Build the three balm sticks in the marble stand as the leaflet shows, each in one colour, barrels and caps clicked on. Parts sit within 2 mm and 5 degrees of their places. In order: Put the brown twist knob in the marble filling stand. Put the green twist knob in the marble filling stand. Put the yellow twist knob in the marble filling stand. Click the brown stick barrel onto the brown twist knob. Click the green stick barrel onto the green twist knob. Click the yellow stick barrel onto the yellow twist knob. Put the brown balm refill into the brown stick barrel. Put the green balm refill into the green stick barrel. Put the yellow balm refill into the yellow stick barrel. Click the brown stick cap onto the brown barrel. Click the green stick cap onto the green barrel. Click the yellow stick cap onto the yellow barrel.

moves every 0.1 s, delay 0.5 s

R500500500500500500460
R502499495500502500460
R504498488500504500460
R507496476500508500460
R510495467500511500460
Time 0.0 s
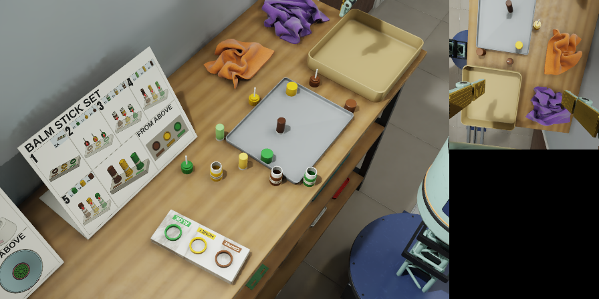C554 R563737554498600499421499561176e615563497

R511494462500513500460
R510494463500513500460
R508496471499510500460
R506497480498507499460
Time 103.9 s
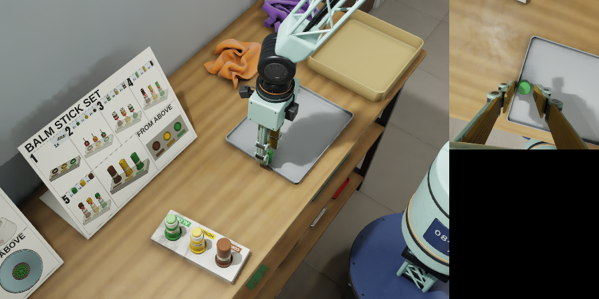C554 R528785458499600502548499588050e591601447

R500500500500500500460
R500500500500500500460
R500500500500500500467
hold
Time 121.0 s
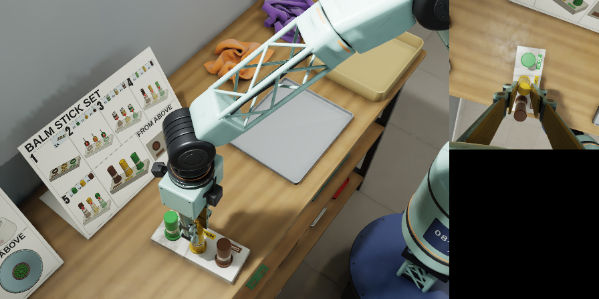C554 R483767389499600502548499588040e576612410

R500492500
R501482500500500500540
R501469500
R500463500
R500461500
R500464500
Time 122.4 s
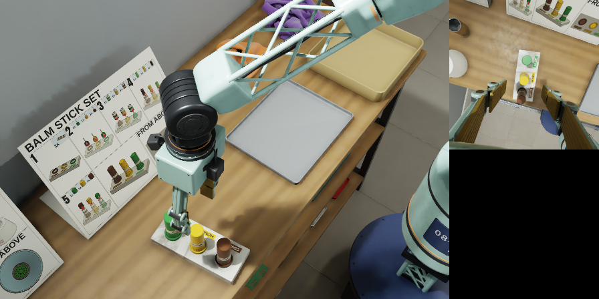C554 R483743389499600502548499588091e586604413

hold
hold
hold
hold
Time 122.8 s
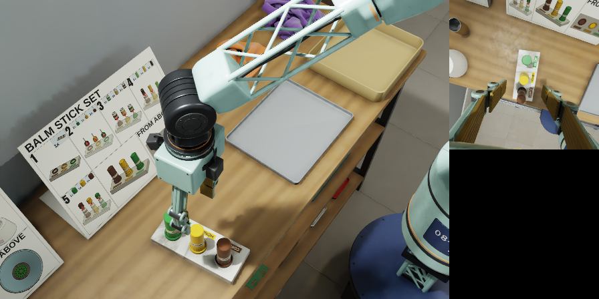C554 R483743389499600502548499588091e586604413

hold
hold
hold
hold
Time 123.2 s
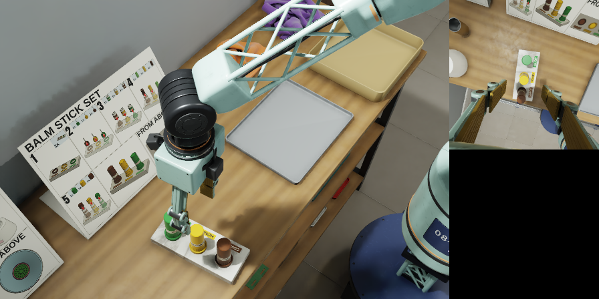C554 R483743389499600502548499588091e586604413

done
